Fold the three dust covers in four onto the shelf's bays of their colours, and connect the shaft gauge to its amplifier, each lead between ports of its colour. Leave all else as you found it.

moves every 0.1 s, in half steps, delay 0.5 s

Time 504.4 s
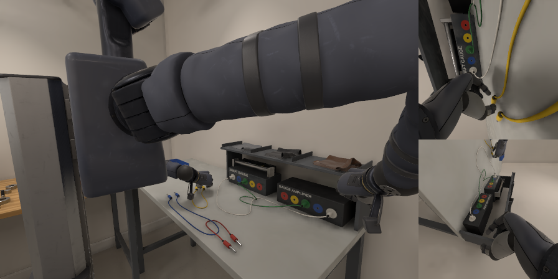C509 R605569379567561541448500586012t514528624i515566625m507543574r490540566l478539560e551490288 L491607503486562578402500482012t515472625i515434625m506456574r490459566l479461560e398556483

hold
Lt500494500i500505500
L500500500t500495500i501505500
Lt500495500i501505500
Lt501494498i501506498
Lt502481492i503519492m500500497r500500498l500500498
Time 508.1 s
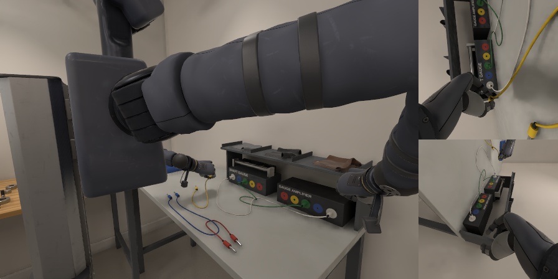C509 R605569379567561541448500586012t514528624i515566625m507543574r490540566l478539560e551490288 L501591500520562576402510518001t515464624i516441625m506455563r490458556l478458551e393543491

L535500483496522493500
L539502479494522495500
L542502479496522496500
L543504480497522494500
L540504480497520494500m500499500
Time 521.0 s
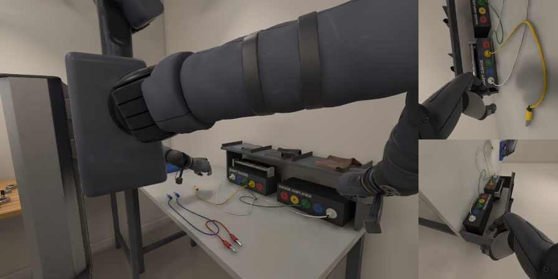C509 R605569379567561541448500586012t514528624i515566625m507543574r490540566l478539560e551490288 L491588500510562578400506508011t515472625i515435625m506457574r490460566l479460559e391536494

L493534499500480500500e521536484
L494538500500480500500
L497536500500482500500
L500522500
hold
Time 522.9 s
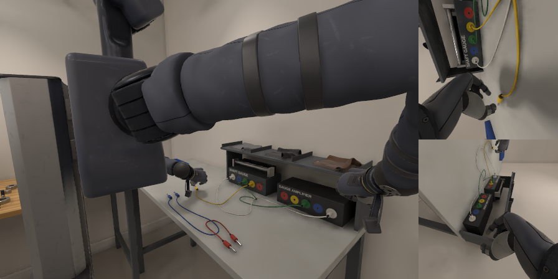C509 R605569379567561541448500586012t514528624i515566625m507543574r490540566l478539560e550490288 L482602501476562575405500469011t515472625i515435625m506457574r490460566l479460559e398552487

L499516504
L499514504
L497512506
hold
L499502501
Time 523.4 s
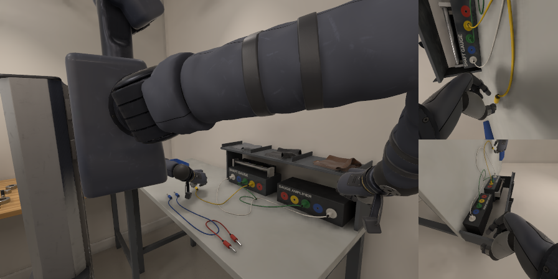C509 R605569379567561541448500586012t514528624i515566625m507543574r490540566l478539560e550490288 L482605502476562575405500469011t515472625i515435625m506457574r490460566l479460559e397553486

hold
hold
hold
Lt500494500i500505500
hold
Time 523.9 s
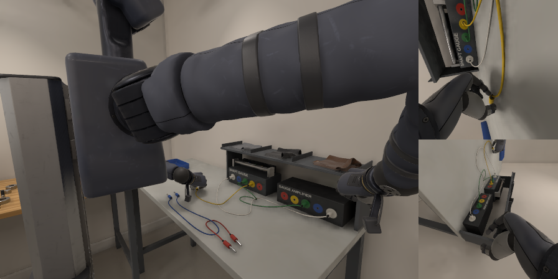C509 R605569379567561541448500586012t514528624i515566625m507543574r490540566l478539560e550490288 L481608503476562575405500469011t515472625i515435625m506457574r490460566l479460559e397553486

Lt500494500i500505500
Lt500495500i501505500
Lt500495500i501505500
Lt500493498i501507498
Lt502480492i503519492m500500498r500499498l500500498
Lt504469485i506530484m501500497r500500497
Lt504466483i506532483r500500497l501500497
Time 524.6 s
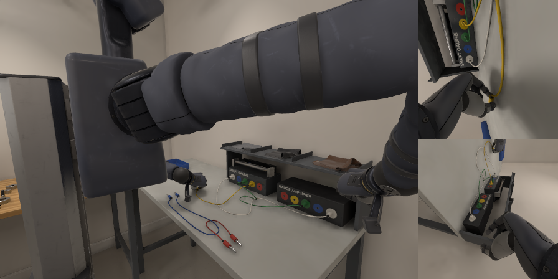C509 R605569379567561541448500586012t514528624i515566625m507543574r490540566l478539560e550490288 L481608503476562575405500469003t515466625i516440626m506457574r490460566l479460559e397553486

Lt505466483i507532483m500500497r500500497
Lm500500497r500500497l501499498
Lm500500497r500500497l500500498
Lm500500497r500500497l500500498
hold
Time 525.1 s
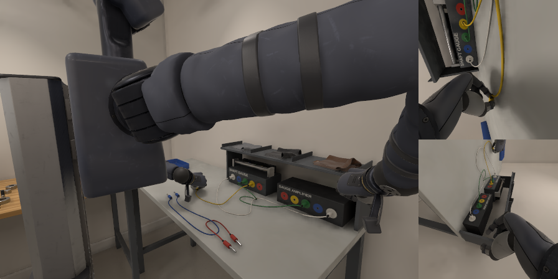C509 R605569379567561541448500586012t514528624i515566625m507543574r490540566l478539560e550490288 L481608503476562575405500469000t515464624i516442625m507457571r490460563l479460557e397553486

Lm500500497r500499497l500499498
hold
Lm500500497l500499498
L500492500
L499478501m500499498r500499499l500499499
L497468500
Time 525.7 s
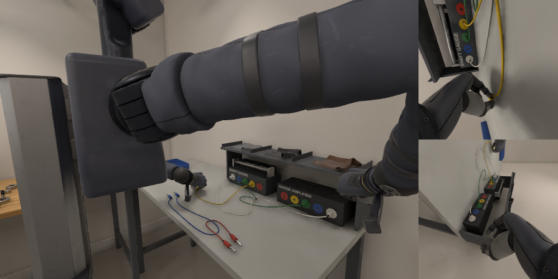C509 R605569379567561541448500586012t514528624i515566625m507543574r490540566l478539560e550490288 L481608503476562575405500469000t515463624i516442625m507456566r490460558l479459553e397553486

L499466499
L500470497500504500500r499498499
L501474496500508500500
L503478494501512499500
L507478493500514497500
L511476488500516497500
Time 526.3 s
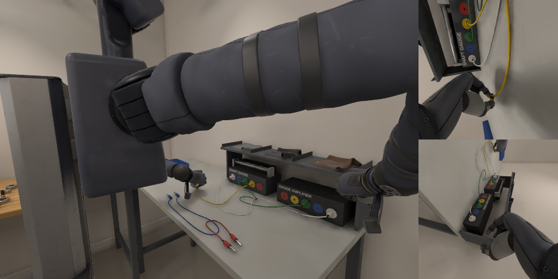C509 R605569379567561541448500586012t514528624i515566625m507543574r490540566l478539560e550490288 L481604503476562575405500469000t515463624i516442625m507455563r490458556l478458551e396551487

L515476484501516496500
L518476478501518496500
L522476474500518497500e502486510
L526474470500518497500
L530478468498518496500
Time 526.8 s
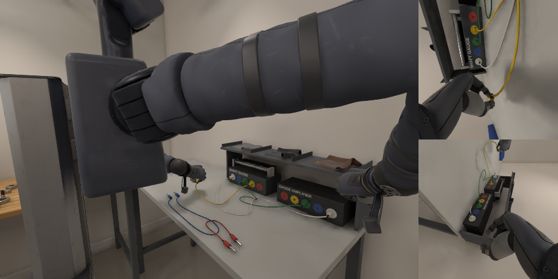C509 R605569379567561541448500586012t514528624i515566625m507543574r490540566l478539560e550490288 L482597501484562577402502478000t515463624i516442625m507455563r490457556l478458551e394546490

L533482465498518496500
L533484462501520496500
L534484461501520496500
L534484464498520496500
L533488468498520496500
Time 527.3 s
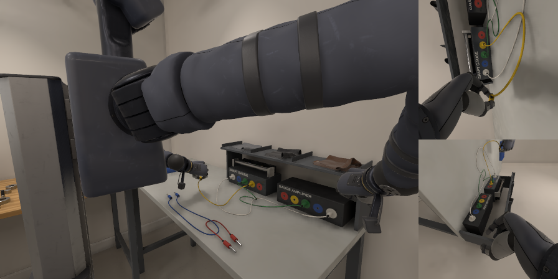C509 R605569379567561541448500586012t514528624i515566625m507543574r490540566l478539560e551490289 L489590495499562579400505495000t515463624i516442625m507455563r490457556l478458551e395544491

L532490467501520496500
L534492466501520496500
L536496468498518496500
L535498469497516497500
L536496471497514497500
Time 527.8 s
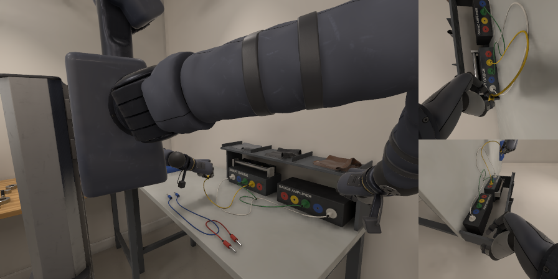C509 R605569379567561541448500586012t514528624i515566625m507543574r490540566l478539560e551490288 L499586485515562577401508513000t515463624i516442625m507455563r490457556l478458551e398547491

L537496472498514496500e527510501
L537498469498514496500t507467483
L537498469498516496500
L539498468497516497500
L539498468496514496500
